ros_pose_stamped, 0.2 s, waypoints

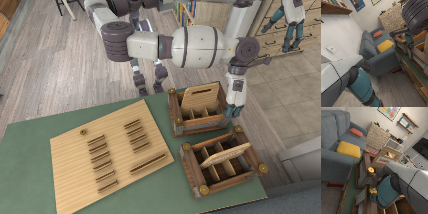R 864 200 911, 2 0 -100, 83 -56 1, 15, tips 20 41 152, 34 80 154, 8 72 151. L 679 498 1045, 0 1 -100, -100 -1 0, 119, tips 21 14 152, 30 -130 154, 6 -130 154. Camera 1088 -155 1523, -49 11 -86, 34 94 -7
right_pose: {position: {x: 0.8637, y: 0.1998, z: 0.9107}, orientation: {x: 0.882, y: 0.472, z: 0.008, w: 0.002}}
right_gripper: {position: 0.0149}
right_thumb: {thumb_x: 0.0199, thumb_y: 0.0410, thumb_z: 0.1518}
right_index: {index_x: 0.0341, index_y: 0.0804, index_z: 0.1544}
right_middle: {middle_x: 0.0082, middle_y: 0.0721, middle_z: 0.1512}
left_pose: {position: {x: 0.6789, y: 0.4983, z: 1.0453}, orientation: {x: -0.709, y: 0.705, z: 0.002, w: 0.003}}
left_gripper: {position: 0.1190}
left_thumb: {thumb_x: 0.0214, thumb_y: 0.0135, thumb_z: 0.1519}
left_index: {index_x: 0.0299, index_y: -0.1296, index_z: 0.1536}
left_middle: {middle_x: 0.0058, middle_y: -0.1301, middle_z: 0.1545}

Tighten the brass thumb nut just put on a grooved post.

right_pose: {position: {x: 0.8634, y: 0.2024, z: 0.9129}, orientation: {x: 0.945, y: 0.326, z: 0.002, w: 0.006}}
right_gripper: {position: 0.0003}
right_thumb: {thumb_x: 0.0229, thumb_y: 0.0524, thumb_z: 0.1483}
right_index: {index_x: 0.0327, index_y: 0.0719, index_z: 0.1519}
right_middle: {middle_x: 0.0076, middle_y: 0.0702, middle_z: 0.1507}
left_pose: {position: {x: 0.6794, y: 0.4985, z: 1.0458}, orientation: {x: -0.709, y: 0.705, z: 0.001, w: 0.003}}
